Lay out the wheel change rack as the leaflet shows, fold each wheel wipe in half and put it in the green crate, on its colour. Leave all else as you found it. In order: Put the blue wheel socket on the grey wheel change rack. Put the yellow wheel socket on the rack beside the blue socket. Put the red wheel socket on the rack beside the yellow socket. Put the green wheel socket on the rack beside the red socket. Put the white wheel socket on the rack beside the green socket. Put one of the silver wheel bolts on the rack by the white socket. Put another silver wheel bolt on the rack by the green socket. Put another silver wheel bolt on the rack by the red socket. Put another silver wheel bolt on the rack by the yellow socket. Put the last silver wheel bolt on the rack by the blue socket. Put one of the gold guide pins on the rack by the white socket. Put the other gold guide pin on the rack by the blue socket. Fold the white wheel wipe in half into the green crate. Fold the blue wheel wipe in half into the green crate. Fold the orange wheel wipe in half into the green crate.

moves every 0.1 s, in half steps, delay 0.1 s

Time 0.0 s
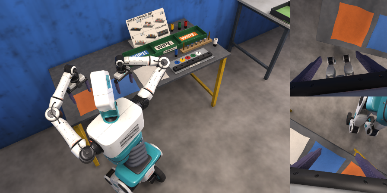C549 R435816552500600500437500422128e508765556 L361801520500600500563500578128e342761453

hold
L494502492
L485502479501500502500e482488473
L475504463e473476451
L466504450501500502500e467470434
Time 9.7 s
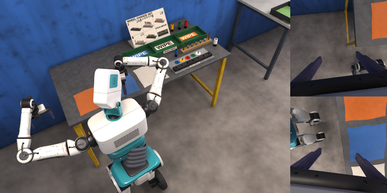C549 R436815551500600500484500599128e510762550 L298812479489598517586500552128e307782402

B500500428
B500500426
R502500499 B500500424
B500500421
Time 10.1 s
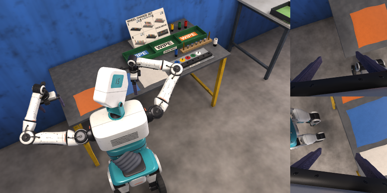C549 R460815549500600500506500600128e532763532 L310812510493598519595500531128e302782432

B500500419
L501500502 B500500418
B500500418
B500500417
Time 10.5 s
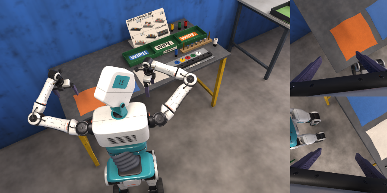C549 R486815540500600500530500595128e551763506 L331812540498598520600500507128e304782467

B500500416
L500498500502502499500 B500500416
B500500417
L499500498 B500500418
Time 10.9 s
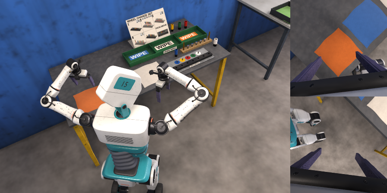C549 R510815525500600500554500584128e564763475 L360812565504598520598500480128e314782501

B500500419
L500500500 B500500421
B500500423
B500500425
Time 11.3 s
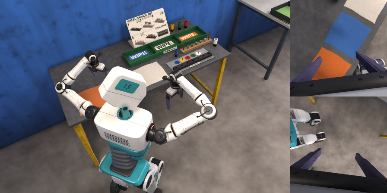C549 R528815504500600500573500568128e568763442 L393812581509598518590500456128e333782530

B500500428
B500500431
B500500434
B500500438
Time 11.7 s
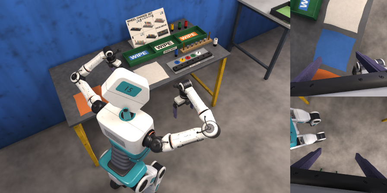C549 R540815483500600500587500550128e565763413 L425812587513598516578500437128e355782552

B500500442
L498500501 B500500446
R501500502 B500500450
B500500455
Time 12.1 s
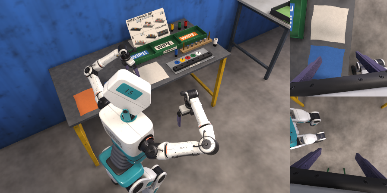C549 R546815464500600500594500533128e558763391 L452812588516598513565500424128e377782565

B500500460
R498500501 L499500498500498500500 B500500464
B500500469
L498500501 B500500475
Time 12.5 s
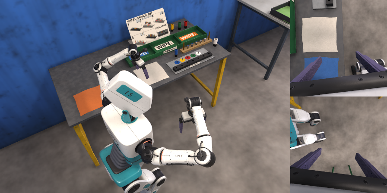C549 R548815450500600500598500521128e550763377 L470812585517598511555500417128e393782572

B500500481
B500500487
R501500502 L498500501 B500500492
hold
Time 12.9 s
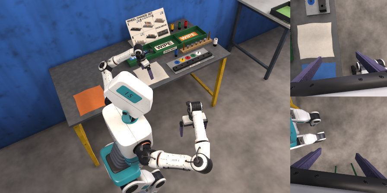C549 R548815443500600500599500515128e546763370 L479812583518598510550500413128e401783575

B503500499
B508500500
B514500500
B519500500
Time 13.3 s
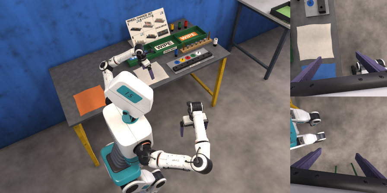C549 R549815444500600500599500514128e547762370 L481812583518598510549500413128e403783576

R500500500 B524500500
B529500500
B534500499
B538500499
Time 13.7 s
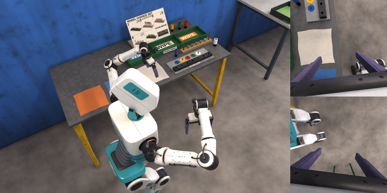C549 R558815449500600500599500514128e556762375 L490812588518598510549500413128e412783581

B543500500
B547500500
B551500499
B554500499
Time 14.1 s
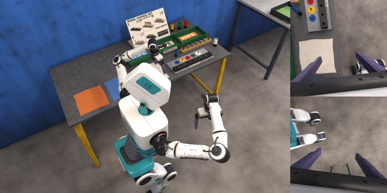C549 R575815458500600500599500514128e572762384 L507812598518598510549500413128e429783590

B558500500
B561500500
B564500499
B566500499
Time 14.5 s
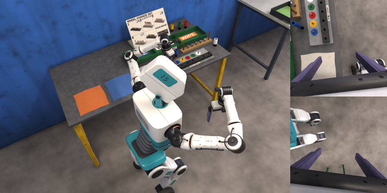C549 R597815470500600500599500514128e594762397 L529812610518598510549500413128e451783603

B568500500
B570500500
B571500499
B572500499
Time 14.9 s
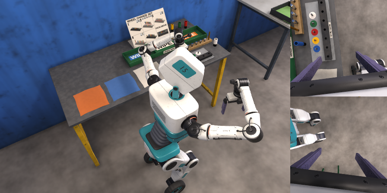C549 R624815485500600500599500514128e621762411 L556812625518598510549500413128e478783618

B572500499
B572500499
B572500499
B572500500
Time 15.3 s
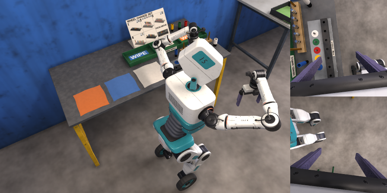C549 R652815500500600500599500513128e649762427 L585812640518598510549500413128e507783633

B571500500
B569500499
B567500499
B565500499
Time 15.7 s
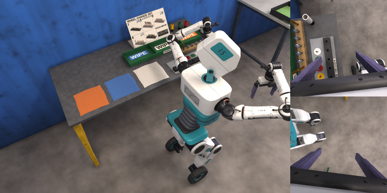C549 R680815515500600500599500513128e676762442 L613812656518598510549500413128e535783649

B563500500
B560500500
B557500500
B553500499
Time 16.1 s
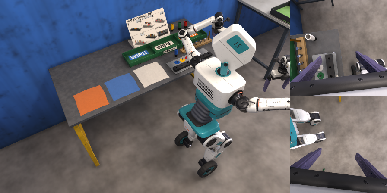C549 R704815529500600500599500513128e701762455 L638812669518598510549500413128e560783663

B549500499
B545500499
B541500500
B537500500
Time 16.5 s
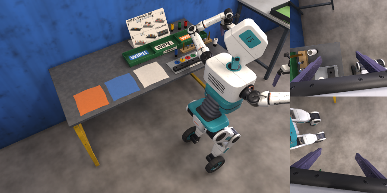C549 R724815539500600500599500513128e720762466 L658812680518598510548500412128e580783673

B532500500
B527500500
B522500500
B517500500
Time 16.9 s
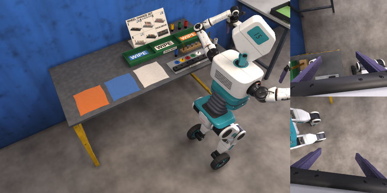C549 R737815546500600500599500513128e733762473 L670812687518598510548500412128e592783680

B512500500
B506500500
hold
B501500504
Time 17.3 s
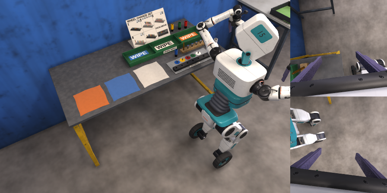C549 R742815549500600500599500513128e738762476 L675812690518598510548500412128e597783683

B502500510
B504500517
B505500522
B506500528
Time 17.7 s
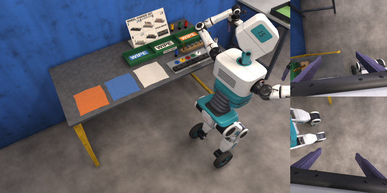C549 R742815553500600500599500516128e741762479 L672812691518598510551500414128e594783682

R501500502 B507500533
R499500503500498500500 L498500501 B508500538
B509500543
B511500548
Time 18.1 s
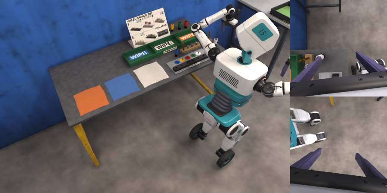C549 R744815565500600500597500526128e750762492 L660812696517598512559500419128e584783679

B512501553
B512501557
B512501561
R500500500 L497500499 B513501565
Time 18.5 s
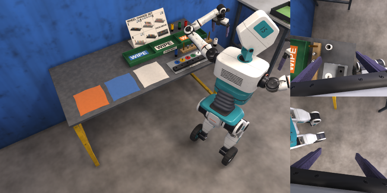C549 R744815586500600500591500542128e762762515 L640812701515598515571500430128e567783672

B515501569
B516501572
B516501574
B516501577
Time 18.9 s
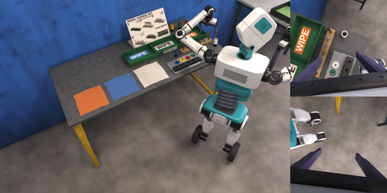C549 R739815612500600500580500560128e772762546 L613812703511598518585500447128e548783659

B516501579
B517501581
B517501582
B517501583
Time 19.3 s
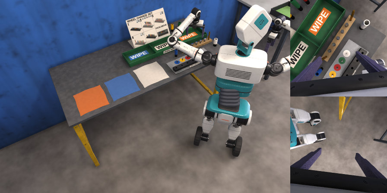C549 R727815640500600500563500578128e775762584 L582812698507598520595500469128e530783640

B518502583
B518502583
R498500501 B518501583
B517501583
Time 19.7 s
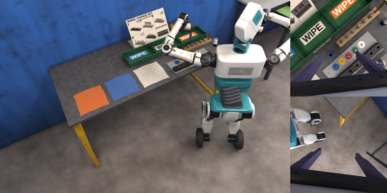C549 R707815666500600500541500591128e767762624 L552812684501598521600500494128e516783615

B517501582
B517501580
B517501578
B516501576
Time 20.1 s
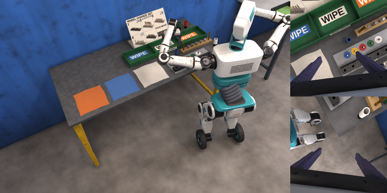C549 R681815686500600500517500599128e750762660 L527812664496598520598500520128e510783588

B515501574
B515501571
B514501567
B514501563
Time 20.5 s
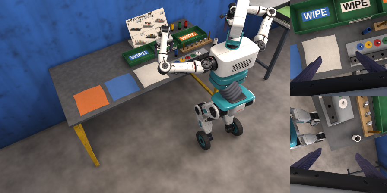C549 R654815697500600500494500600128e727762688 L510812641492598519591500542128e510783563

B513501560
B512501556
B510501551
B509500546
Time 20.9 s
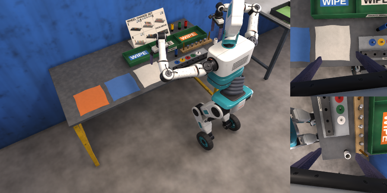C549 R631815702500600500475500597128e704762707 L499812619488598517582500558128e515783543

R503500501 L501500502 B509500542
B508500537
B507500531
B505500525
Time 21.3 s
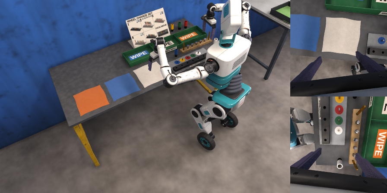C549 R615815702500600500463500593128e687762717 L495812603486598515573500568128e520783529

B504500520
B503500514
L501500502 B502500508
hold
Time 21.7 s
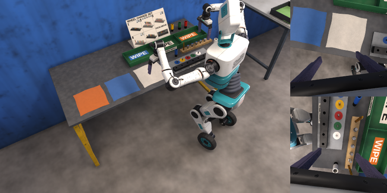C549 R607815702500600500457500590128e678762721 L493812595485598514569500573128e523783523

hold
hold
hold
B501500502
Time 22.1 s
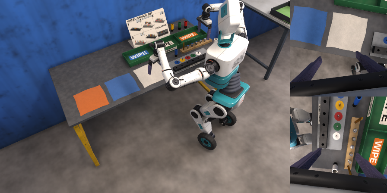C549 R606815702500600500456500590128e677762721 L493812595485598514568500573128e523783523

B509500510
B519500521
B523501525
B514500515
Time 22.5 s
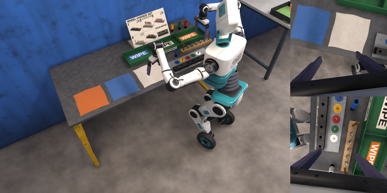C549 R598815704500600500452500588128e670763725 L490812592484598513565500576128e523783522

hold
hold
hold
hold
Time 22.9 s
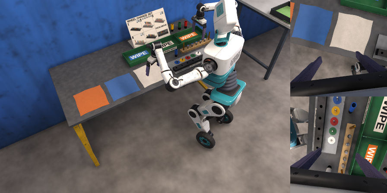C549 R595815705500600500451500587128e664762728 L489812592484598513564500577128e523783521

hold
hold
R484502495500500500495
R468502489500500500486
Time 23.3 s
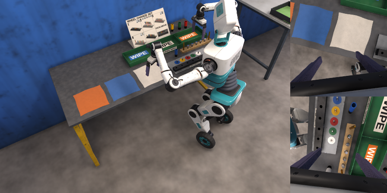C549 R594815704500600500451500587128e664762728 L488812592484598513564500577128e523783521

R453502483
R442502478500500500474
R430504477
R423506476500502500489
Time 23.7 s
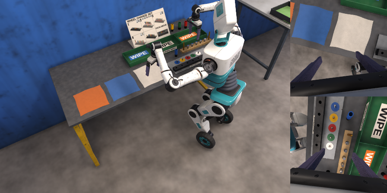C549 R583816700501600500451500587102e654760727 L488812592484598513564500577128e523783521

R420506475
R422504475501500502489e429490471
R424502474e435490468
R425502475499500503489e434496466
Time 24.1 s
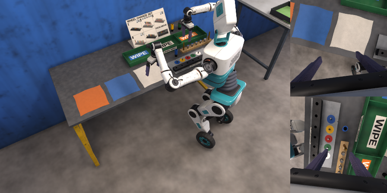C549 R565817695501600500452501588080e637758721 L488812592484598513564500577128e523783521

R424506478
R424510478501500502492
R430520477
R440530479501502502496
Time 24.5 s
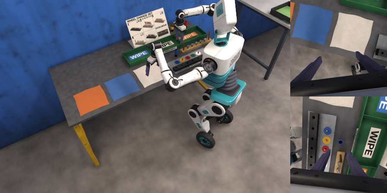C549 R549818689501600500452501588061e621759713 L488812592484598513564500577128e523782521

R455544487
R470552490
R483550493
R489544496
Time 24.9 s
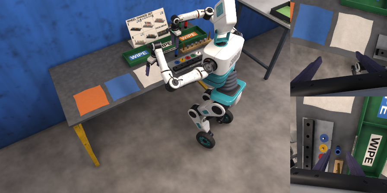C549 R540828686501600500453501588057e612764707 L488812592484598513564500577128e523782521

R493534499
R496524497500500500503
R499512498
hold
